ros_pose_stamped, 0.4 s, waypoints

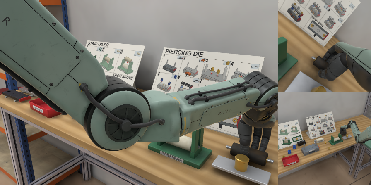R 725 -267 26, 0 0 -100, 100 0 0, 38, tips 21 27 148, 27 85 151, 5 83 150, -16 82 146. Base. Camera 45 -358 428, 77 55 -33, 57 -82 -1
pose: {position: {x: 0.7247, y: -0.2665, z: 0.0257}, orientation: {x: -0.707, y: -0.708, z: 0.001, w: 0.001}}
gripper: {position: 0.0381}
thumb: {thumb_x: 0.0210, thumb_y: 0.0268, thumb_z: 0.1484}
index: {index_x: 0.0272, index_y: 0.0845, index_z: 0.1505}
middle: {middle_x: 0.0053, middle_y: 0.0835, middle_z: 0.1499}
ring: {ring_x: -0.0165, ring_y: 0.0822, ring_z: 0.1457}
base: {forward: 0.0000, left: 0.0000, turn_left: 0.000}

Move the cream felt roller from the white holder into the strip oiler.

pose: {position: {x: 0.7275, y: -0.2506, z: 0.0803}, orientation: {x: -0.706, y: -0.708, z: 0.000, w: 0.000}}
gripper: {position: 0.0511}
thumb: {thumb_x: 0.0194, thumb_y: 0.0212, thumb_z: 0.1486}
index: {index_x: 0.0271, index_y: 0.0909, index_z: 0.1496}
middle: {middle_x: 0.0053, middle_y: 0.0905, middle_z: 0.1499}
ring: {ring_x: -0.0166, ring_y: 0.0907, ring_z: 0.1457}
